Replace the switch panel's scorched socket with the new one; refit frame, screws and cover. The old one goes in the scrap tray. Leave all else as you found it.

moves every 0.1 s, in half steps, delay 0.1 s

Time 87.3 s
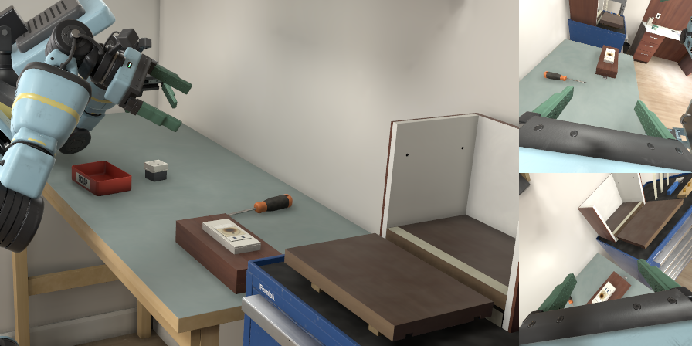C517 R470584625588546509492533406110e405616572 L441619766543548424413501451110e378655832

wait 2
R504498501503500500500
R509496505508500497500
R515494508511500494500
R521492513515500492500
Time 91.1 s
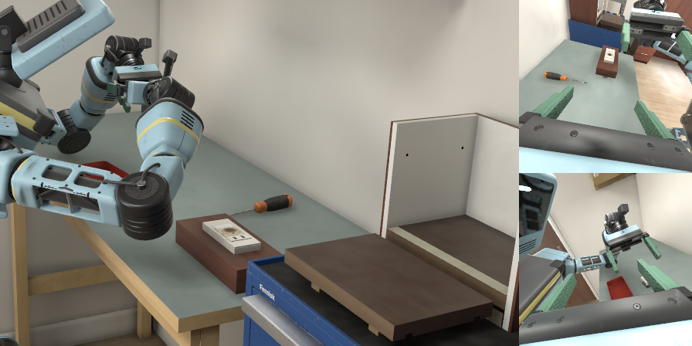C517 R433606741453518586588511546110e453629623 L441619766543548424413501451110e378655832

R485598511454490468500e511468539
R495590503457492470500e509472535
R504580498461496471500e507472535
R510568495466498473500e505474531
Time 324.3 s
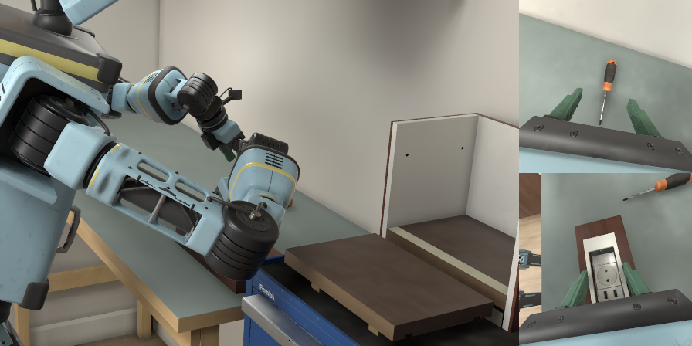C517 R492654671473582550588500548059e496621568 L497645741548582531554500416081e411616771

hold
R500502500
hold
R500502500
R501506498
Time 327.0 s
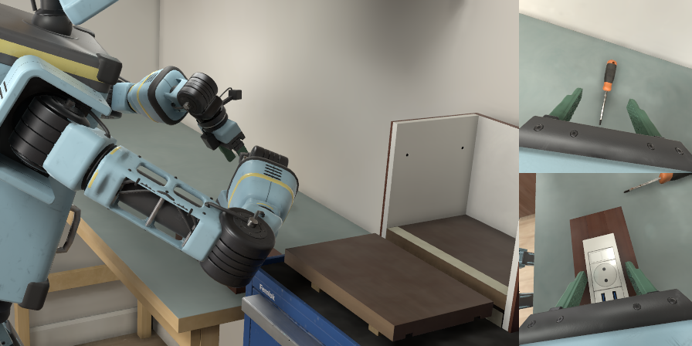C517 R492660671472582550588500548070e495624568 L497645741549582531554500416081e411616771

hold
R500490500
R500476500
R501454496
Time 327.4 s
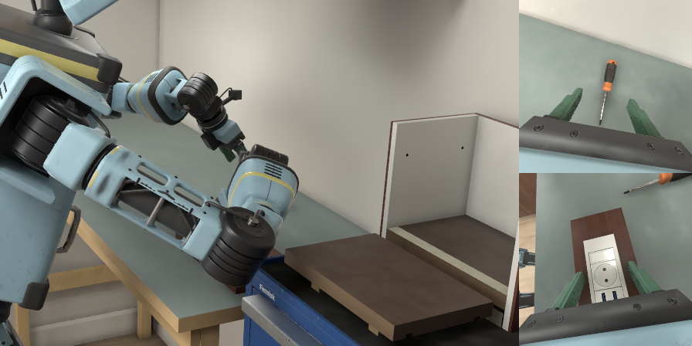C517 R492659671472582550588500548078e495624568 L497645741548582531554500416081e411616771

R504434490500502500500
R508420470
R513418445
R514428435
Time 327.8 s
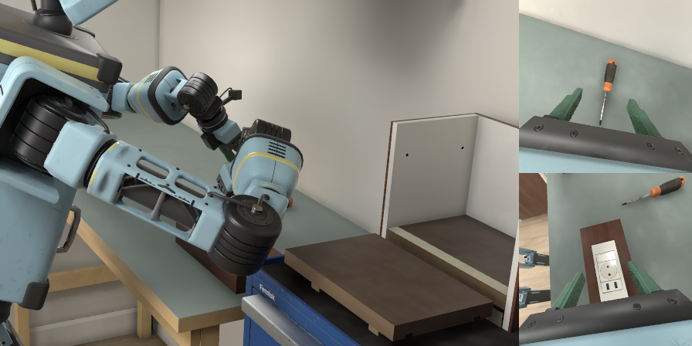C517 R493644667473582551588500547078e497618566 L497645741549582531554500416081e411616771

R513440440
R510456453
R506472468
R503488484
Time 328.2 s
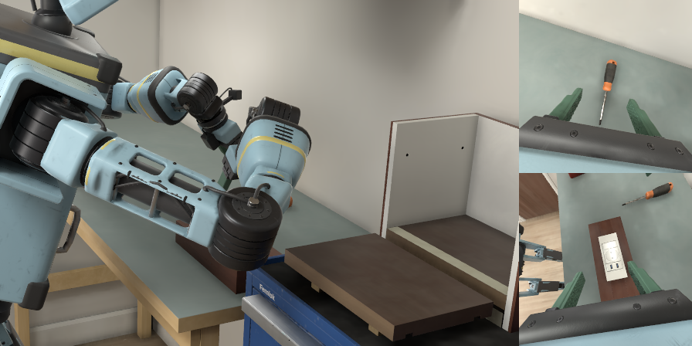C517 R495633655473582551588500547078e497611555 L497645741549582531554500416081e411616771

hold
hold
hold
hold
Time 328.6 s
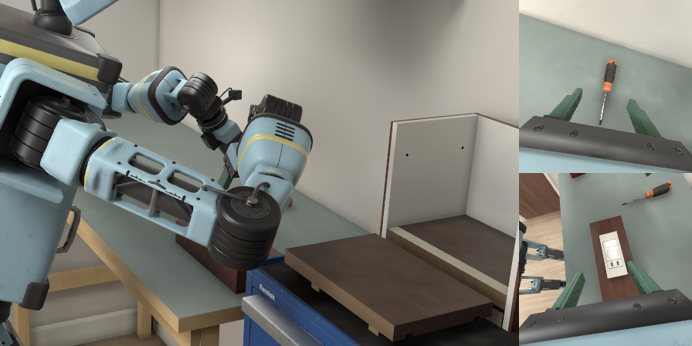C517 R496632654473582551588500548078e497610554 L497645741548582531554500416081e411616771

hold
hold
hold
hold
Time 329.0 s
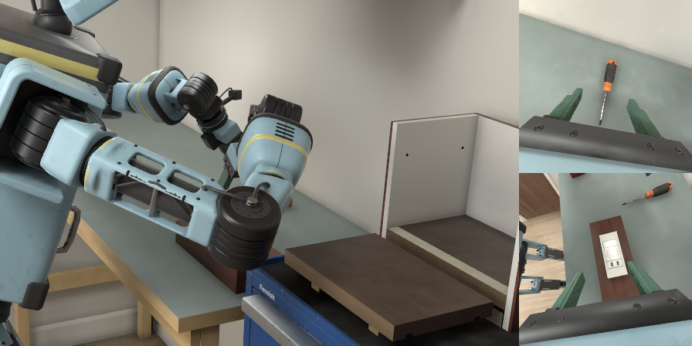C517 R496632654473582551588500548078e497610554 L497645741548582531554500416081e411616771

hold
hold
hold
hold
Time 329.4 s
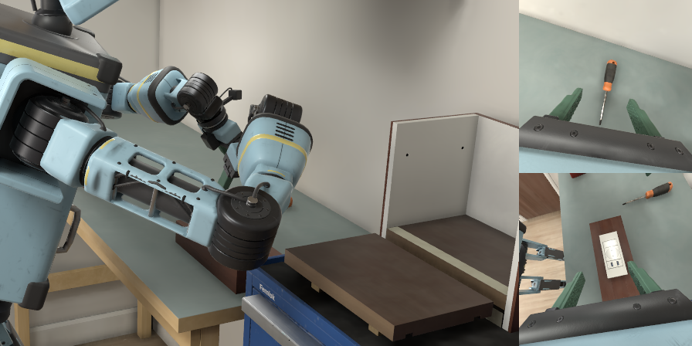C517 R496632654473582551588500548078e497610554 L497645741548582531554500416081e411616771

done
